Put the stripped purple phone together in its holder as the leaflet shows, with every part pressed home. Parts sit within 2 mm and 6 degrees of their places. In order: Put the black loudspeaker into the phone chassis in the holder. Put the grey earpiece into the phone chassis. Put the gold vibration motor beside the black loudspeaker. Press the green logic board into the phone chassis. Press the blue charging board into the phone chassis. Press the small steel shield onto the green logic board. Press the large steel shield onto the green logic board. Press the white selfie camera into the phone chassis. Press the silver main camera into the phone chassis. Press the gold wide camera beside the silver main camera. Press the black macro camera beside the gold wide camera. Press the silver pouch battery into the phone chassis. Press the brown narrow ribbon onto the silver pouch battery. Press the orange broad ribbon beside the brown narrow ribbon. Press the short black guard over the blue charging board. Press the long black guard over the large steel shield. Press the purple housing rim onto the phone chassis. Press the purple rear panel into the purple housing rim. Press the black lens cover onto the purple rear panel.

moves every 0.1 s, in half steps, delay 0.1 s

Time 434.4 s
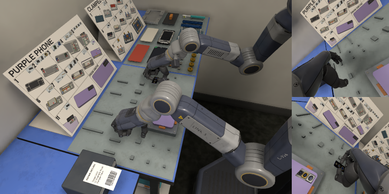C546 R510651419496600501404496528007t518530607i518562609m506544566r490541560l479540554e608633426 L488647351501600500595499470062t515491625i523414625m506414626r490460566l478461560e573635313

R522502451
R520502452
R519504454
R518506458
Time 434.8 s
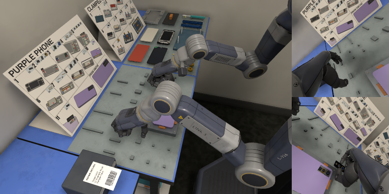C546 R515651408496600501404496528007t518530607i518562609m506544566r490541560l479540554e610634422 L488647351501600500595499470062t515491625i523414625m506414626r490460566l478461560e573635313

R516508463
R514512469
R512514474
R507510486
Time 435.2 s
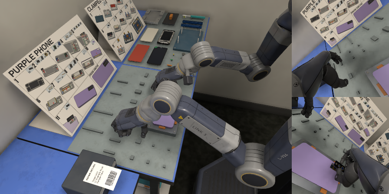C546 R518653400496600501404496528007t518530607i518562609m506544566r490541560l479540554e612635419 L488647351501600500595499470062t515491625i523414625m506414626r490460566l478461560e573635313

hold
hold
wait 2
R503500499
R502502501500498500500
